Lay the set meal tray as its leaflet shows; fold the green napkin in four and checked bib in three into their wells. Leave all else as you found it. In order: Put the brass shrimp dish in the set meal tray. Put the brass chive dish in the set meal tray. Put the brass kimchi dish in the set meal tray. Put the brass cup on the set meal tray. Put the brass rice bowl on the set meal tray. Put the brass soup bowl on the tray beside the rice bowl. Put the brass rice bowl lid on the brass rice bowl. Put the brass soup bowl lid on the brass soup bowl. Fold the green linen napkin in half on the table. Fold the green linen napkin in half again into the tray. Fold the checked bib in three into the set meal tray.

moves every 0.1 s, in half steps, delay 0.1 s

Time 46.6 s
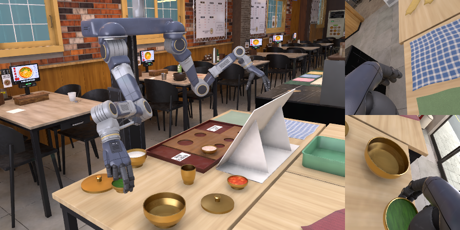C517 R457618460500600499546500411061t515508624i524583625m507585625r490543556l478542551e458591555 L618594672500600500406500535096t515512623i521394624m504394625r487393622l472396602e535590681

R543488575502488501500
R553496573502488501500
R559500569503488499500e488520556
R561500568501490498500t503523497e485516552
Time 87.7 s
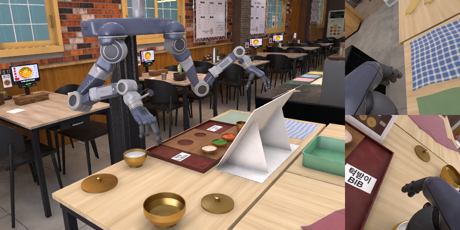C517 R465614533500600500566500425096t515488623i524605624m506606625r490540566l478539560e381581592 L618594672500600500406500535096t515512623i521394624m504394625r487393622l472396602e535590681

R443522471500506500500
R464528482
R483530490
R493520497
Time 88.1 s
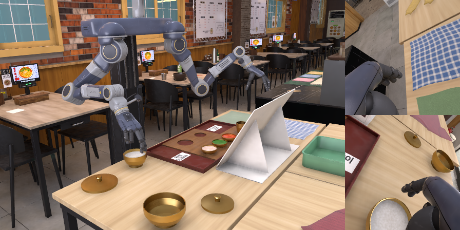C517 R454619528500600501564500423096t515488623i524605624m506606625r490540566l478539560e377576596 L618594672500600500406500535096t515512623i521394624m504394625r487393622l472396602e535590680

hold
hold
R497498501
hold
R500504500
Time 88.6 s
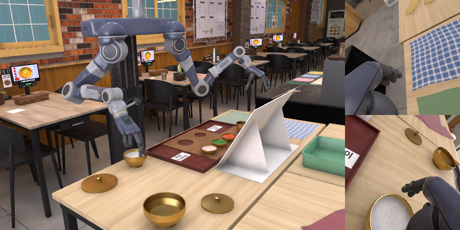C517 R454621528500600501564500423096t515488623i524605624m506606625r490540566l478539560e376575596 L618594672500600500406500535096t515512623i521394624m504394625r487393622l472396602e535590680

R504508502
R504508502
R502510501
R499510502
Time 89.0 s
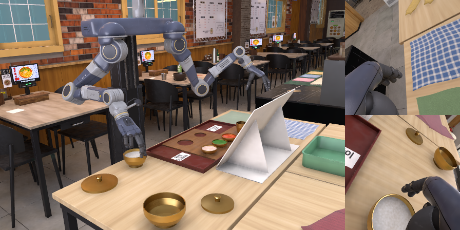C517 R455623528500600500564500423096t515488623i524605624m506606625r490540566l478539560e377576596 L618594672500600500406500535096t515512623i521394624m504394625r487393622l472396602e535590680

R499510502
R497510501
R499510502
R499510502
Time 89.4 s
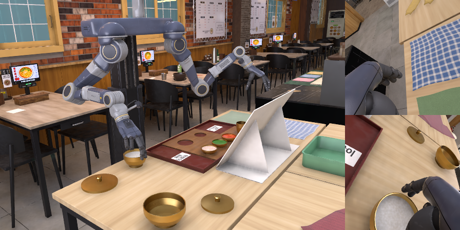C517 R455625528500600501564500423096t515488623i524605624m506606625r490540566l478539560e377576597 L618594672500600500406500535096t515512623i521394624m504394625r487393622l472396602e535590680

R498510499
R498508499
R497508501
hold
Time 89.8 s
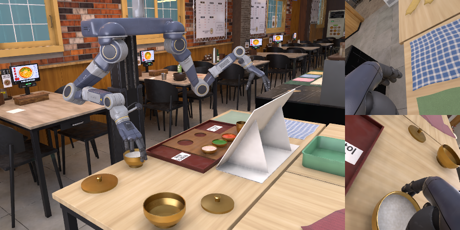C517 R455627528500600501564500423096t515488623i524605624m506606625r490540566l478539560e378576597 L618594672500600500406500535096t515512623i521394624m504394625r487393622l472396602e535590680

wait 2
Rt500507502i500493501m500495500
hold
Rt500501501i500494501m500495500
Ri500501500m500495500
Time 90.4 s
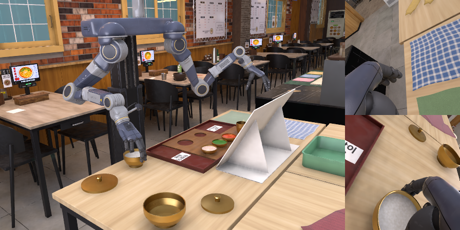C517 R455628528500600501564500423096t515490623i524600625m506602625r490540566l478539560e378576597 L618594672500600500406500535096t515512623i521394624m504394625r487393622l472396602e535590680

Rm500495500
Ri499500500m500501500
Rt500513503i499492501m500495500r500500499l501500499
Rt500526504i499486502m500489500r500500497l501500497
Rt500535504i499483503m500483500
